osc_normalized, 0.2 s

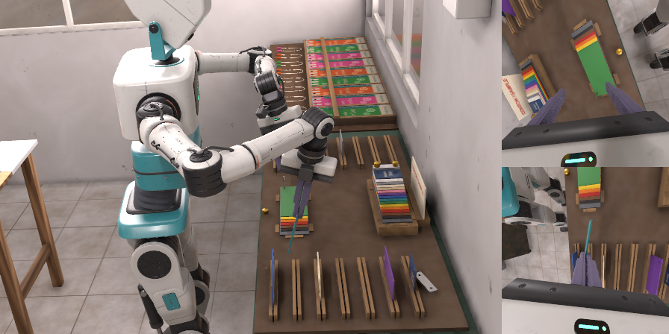R 388 -348 188, -19 11 -98, 94 -25 -21, 2. L 420 -5 151, 28 -18 -94, -88 34 -33, 100. Base. Camera 263 -1727 1039, 1 89 -46, 100 -5 -7

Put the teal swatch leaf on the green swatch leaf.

[0.070, 0.292, 0.009, 0.070, 0.149, -0.136, 1.00, 0.026, -0.024, 0.094, -0.074, -0.165, -0.146, -0.57, 0.000, 0.000, 0.000]
